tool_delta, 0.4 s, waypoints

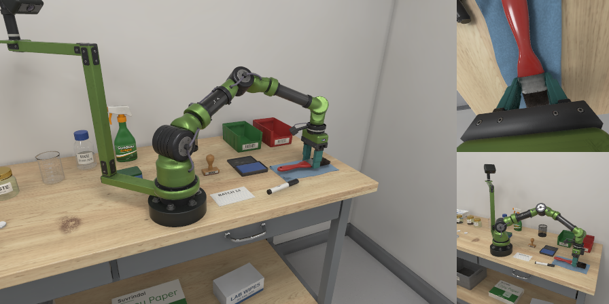R 322 494 1055, -1 100 0, -39 0 92, 50. Camera 521, 0 40 92, 100 -1 0

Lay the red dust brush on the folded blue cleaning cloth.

R495501509500499500490
